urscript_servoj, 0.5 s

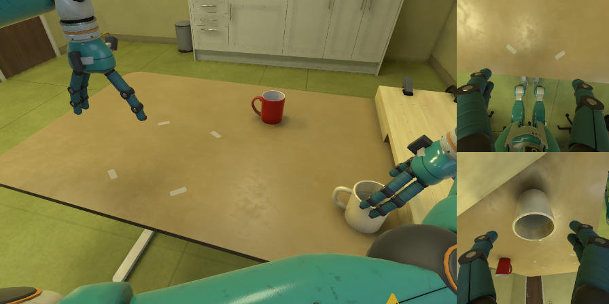R joints 68 80 -16 41 -85 97 5, 543 -591 836, 20 37 -91, -88 47 0, 118, tips 0 -68 146, 12 67 147, -12 67 147. L joints 126 38 -66 85 -80 103 -14, 507 -9 960, 0 0 -100, 0 -100 0, 126, tips 0 75 145, 12 -74 147, -12 -74 147. Torso joints 355. Camera 105 -394 1239, 74 23 -63, 27 -96 -2
servoj([1.1822, 1.4039, -0.2716, 0.7220, -1.4833, 1.6945, 0.0812]) # right
rq_move(17) # right
set_thumb([0.000, -0.068, 0.146]) # right
set_index([0.012, 0.067, 0.147]) # right
set_middle([-0.012, 0.067, 0.147]) # right
servoj([2.1947, 0.6700, -1.1438, 1.4791, -1.4050, 1.7978, -0.2403]) # left
rq_move(0) # left
set_thumb([0.000, 0.075, 0.145]) # left
set_index([0.012, -0.074, 0.147]) # left
set_middle([-0.012, -0.074, 0.147]) # left
set_torso([0.355])

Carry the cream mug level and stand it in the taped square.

servoj([1.0856, 1.3587, -0.2637, 0.7687, -1.4627, 1.5998, 0.0879]) # right
rq_move(63) # right
set_thumb([0.000, -0.056, 0.145]) # right
set_index([0.012, 0.054, 0.147]) # right
set_middle([-0.012, 0.054, 0.147]) # right
